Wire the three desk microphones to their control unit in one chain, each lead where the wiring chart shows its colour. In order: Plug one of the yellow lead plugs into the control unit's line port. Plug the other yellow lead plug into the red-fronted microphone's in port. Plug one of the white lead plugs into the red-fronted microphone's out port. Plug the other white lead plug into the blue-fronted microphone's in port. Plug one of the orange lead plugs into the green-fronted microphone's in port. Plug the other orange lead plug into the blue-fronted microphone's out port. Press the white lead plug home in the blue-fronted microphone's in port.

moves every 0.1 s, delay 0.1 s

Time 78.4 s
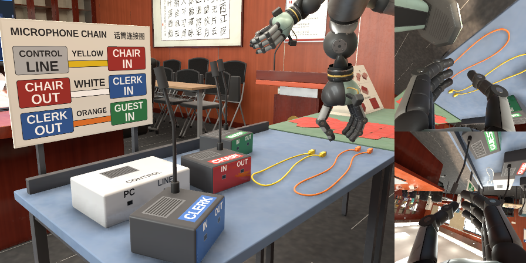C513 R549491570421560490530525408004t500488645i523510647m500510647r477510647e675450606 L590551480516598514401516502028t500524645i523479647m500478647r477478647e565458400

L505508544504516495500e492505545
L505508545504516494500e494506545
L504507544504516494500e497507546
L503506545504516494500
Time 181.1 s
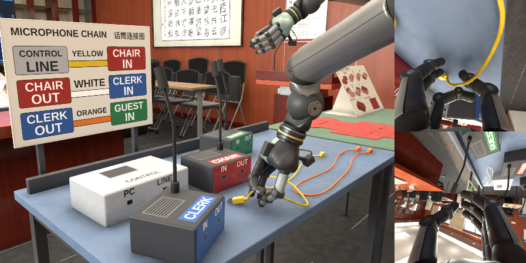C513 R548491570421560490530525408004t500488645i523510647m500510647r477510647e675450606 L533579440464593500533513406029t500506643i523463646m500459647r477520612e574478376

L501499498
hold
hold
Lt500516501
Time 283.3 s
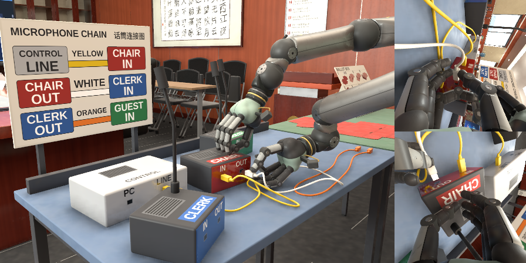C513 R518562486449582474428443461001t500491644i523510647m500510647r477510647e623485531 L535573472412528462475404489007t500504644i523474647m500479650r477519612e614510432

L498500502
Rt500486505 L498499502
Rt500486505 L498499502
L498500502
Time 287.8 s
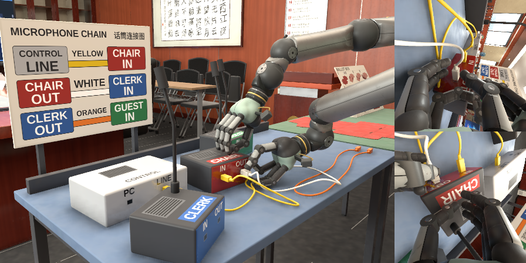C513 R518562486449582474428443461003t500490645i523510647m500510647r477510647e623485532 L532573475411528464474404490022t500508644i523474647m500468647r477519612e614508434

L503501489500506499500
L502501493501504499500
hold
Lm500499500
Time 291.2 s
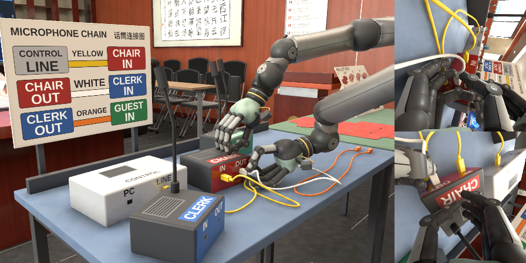C513 R518562486449582474428443461003t500489644i523510647m500510647r477510647e623485531 L532574473409530472471405492005t500506639i523474647m500484648r477519612e611505429

L497498504m500514496
hold
hold
Rt500489504
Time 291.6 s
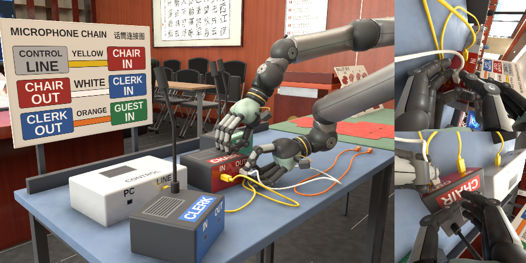C513 R518562486449582474428443461002t500490644i523510647m500510647r477510647e623485531 L531574475409530472471405492007t500506642i523474647m500481650r477519612e611505430

L499499501
hold
L500499500
L501499499
L501499498
L501499498
Rt500488504 L501499497
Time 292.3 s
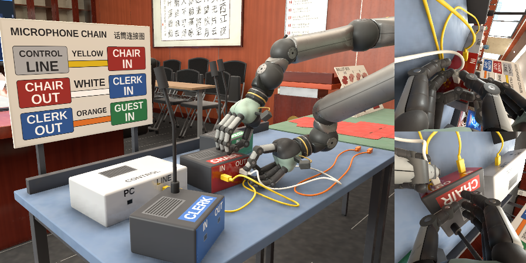C513 R518562486449582474428443461002t500490644i523510647m500510647r477510647e623485532 L531574475409530473471405491007t500506642i523474647m500482650r477519612e611505429

L502500497
hold
hold
hold
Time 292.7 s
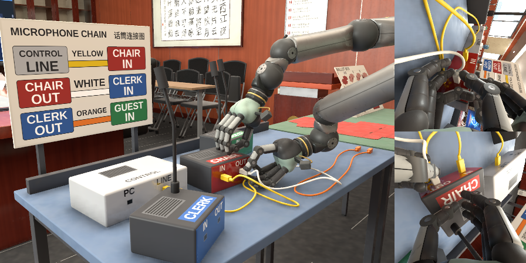C513 R518562486449582474428443461002t500490644i523510647m500510647r477510647e623485532 L531574474408530473471405491007t500507642i523474647m500482650r477519612e610505429

Lt500502503m500488501
Lt500503505
Lt500504505m500488500
Lt500502503m500488500
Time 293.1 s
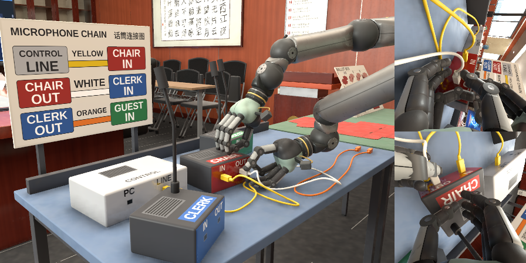C513 R518562486449582474428443461003t500490644i523510647m500510647r477510647e623485532 L532574474409530473472405491018t500509646i523474647m500473650r477519612e610505428

Lt500499499m500491499
Rt500488504 Lt500498497m500494498
Lt500498497m500493497
Lm500493497
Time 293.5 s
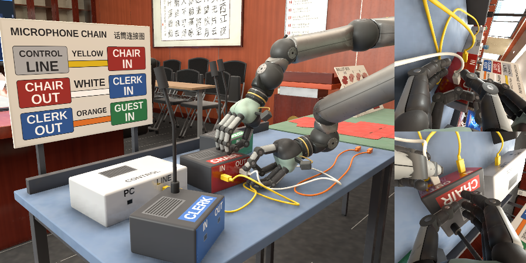C513 R518562486449582474428443461003t500489644i523510647m500510647r477510647e623485532 L531573474409530473472405491024t500509646i523474647m500468649r477519612e610505428

L501500500t500499499m500493497
Lm500489499
Lm500485501
Lm500486501
R502504500 Lm500487501
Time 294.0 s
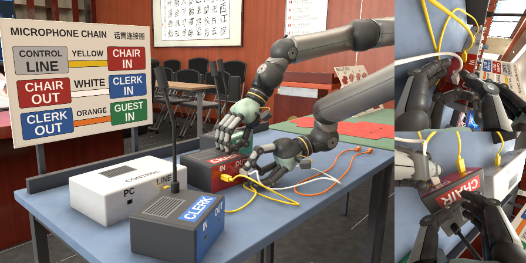C513 R518562486449582474428443461003t500489644i523510647m500510647r477510647e623485532 L531573474409530472472404491024t500508644i523474647m500466646r477519612e610505428

R502496500 Lm500489501
R502486500 Lm500490501
R503473500499500500500
R505461499498500499500t500502499e499478507 L503501501m500490501
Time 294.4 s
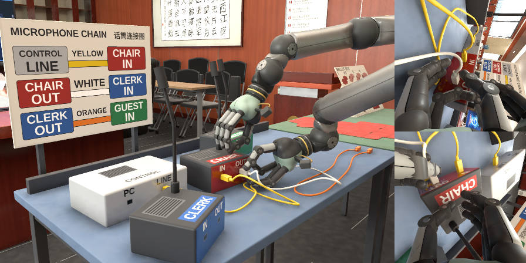C513 R518558486449582474427443461012t500480648i523510647m500510647r477510647e623484532 L531573474409530473471405491026t500508644i523474647m500465648r477519612e610504428

R509454497496499498500t500508498e500474510 L509499505m500489501
R514450494493499497500t500508497e502477516 L517496511
R517450494491499496500t500506498e504478516 L522487514
R516449495491499496500 L522477514m500496499
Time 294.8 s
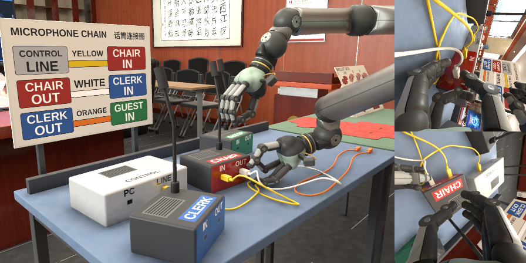C513 R522538484452581467426442465006t500486646i523510647m500510647r477510647e624474539 L535572477409530473471405491032t500508644i523474647m500458649r477519612e611505429

R515446498492499496500 L516468510501500500500m500503499
R515448502492499496500 L509465505504500498500m500506499
R515450511492501496500 L504474505509500496500m500506499
R516455520493502496500 L502486507513500494500
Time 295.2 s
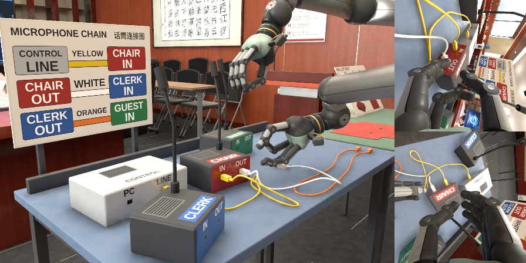C513 R528516484457579456423442472004t500488645i523510647m500510647r477510647e626464547 L541559481409534475468406487031t500508644i523474647m500460648r477519612e611508425

R514462525493502496500 L501492509515500493500m500502499
R510467526494503497500 L501493510516501493500
R507475521495503498500 L501495510516501493500e495494487
R505479516496502499500 L500495509516501492500
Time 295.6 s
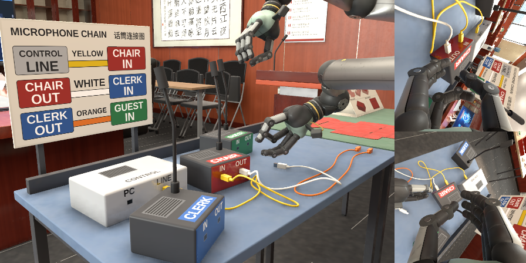C513 R533500495458576451420444481004t500488645i523510647m500510647r477510647e631459556 L541556485414548484459415467028t500508644i523474647m500463647r477519612e609507420

R504488508498501500500 L500496509516501492500
L501495509516501492500
L502496509516501492500
L503497509516500491500
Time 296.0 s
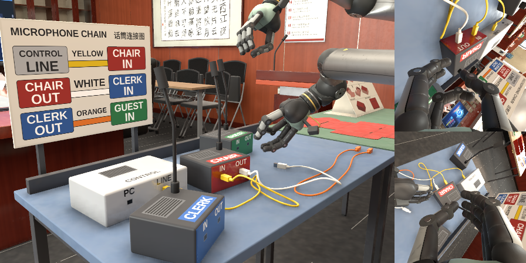C513 R534496498457575449419443484004t500488645i523510647m500510647r477510647e633457559 L541555490420561498449431449028t500508644i523474647m500463647r477519612e608506414

L505500511515500490500
L508503512514500489500
L510505512513500488500
L511506511512499487500
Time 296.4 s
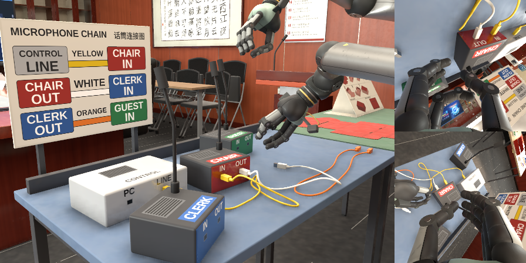C513 R534496498458575449419443484004t500488645i523510647m500510647r477510647e633457559 L543556496431571512440453436028t500508644i523474647m500463647r477519612e608507411

L511506511512499487500
L512506511512498487500
L515506510511497486500e502503504
L517507509510496486500e502502505
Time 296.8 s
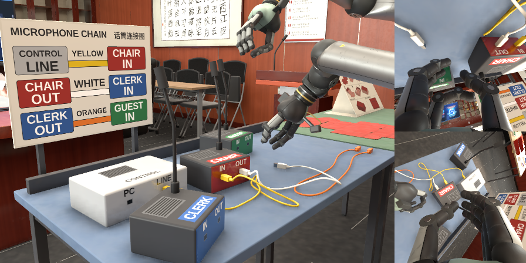C513 R534496498458575449419443484004t500488645i523510647m500510647r477510647e633457559 L548559501446580524434477428028t500508644i523474647m500463647r477519612e609511411

L519508508510495485500
L520509508509495485500
L520509508509495485500
L519510507509496486500
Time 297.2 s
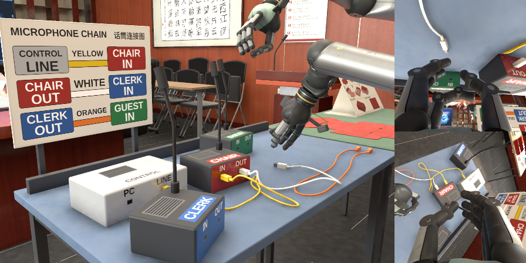C513 R534496498458575449419443484004t500488645i523510647m500510647r477510647e633457560 L557563505462587532438502422028t500508644i523474647m500463647r477519612e611513413

L515512505508496488500
L511515503505497491500
L507517502503498495500
L503518501
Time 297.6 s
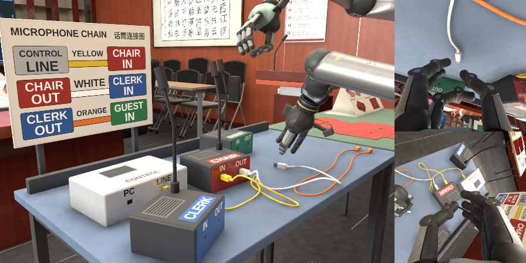C513 R534496498458575449419443484004t500488645i523510647m500510647r477510647e633457560 L562569508475588539444520420028t500508644i523474647m500463647r477519612e613518414

L501511500
L501503499
hold
hold
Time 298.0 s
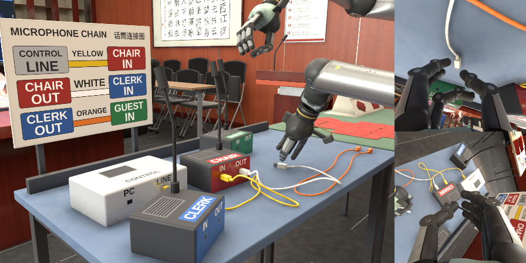C513 R534496498458575449419443484004t500488645i523510647m500510647r477510647e633457560 L563574508475588540444521419028t500508644i523474647m500463647r477519612e615520414

hold
hold
hold
R501500499
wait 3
Lt500498499i500485501m500501500
Li500483502
Li500483501
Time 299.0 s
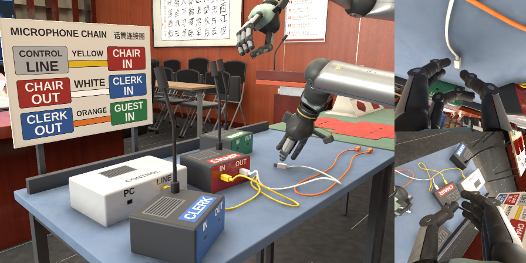C513 R534496498458575449419443484004t500488645i523510647m500510647r477510647e633457559 L563574508475588540444520420027t500508644i523471647m500463647r477519612e615520414

Li500485499m500501500
Li500488498
hold
hold
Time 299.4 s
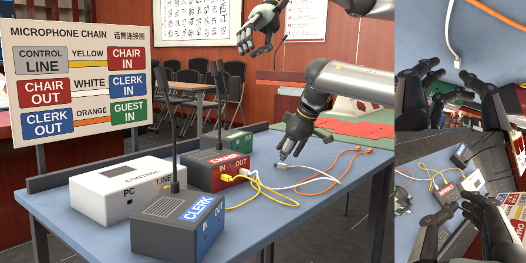C513 R534496498458575449419443484004t500488645i523510647m500510647r477510647e633457559 L563574508475588540444520420025t500506643i523450647m500463647r477519612e615520414

Li500498500
hold
hold
L502508500499502499500
L503516501499504498500
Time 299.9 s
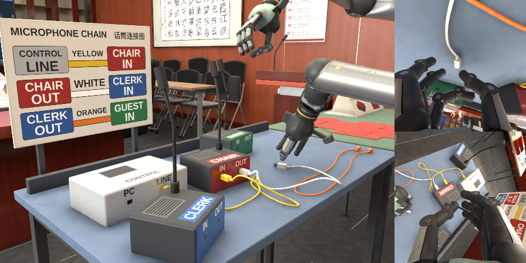C513 R534496498458575449419443484004t500488645i523510647m500510647r477510647e633457559 L563574508475588540444520420025t500506643i523446647m500464647r477519612e615520414

L502517501
L501513500500501499500
L501507500
hold
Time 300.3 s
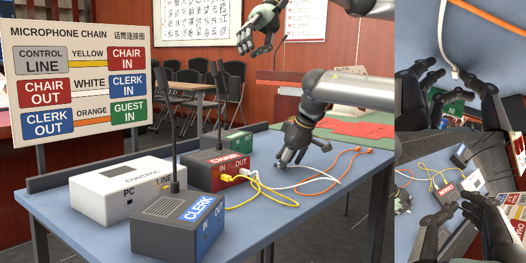C513 R533496498458575449419443484004t500488645i523510647m500510647r477510647e633457559 L563581508479589539442521421025t500506643i523446647m500464647r477519612e615521415

L501500499
hold
Lt500501500
hold
Lm500509500
Lt500499500m500511501
Lt500498499m500511501
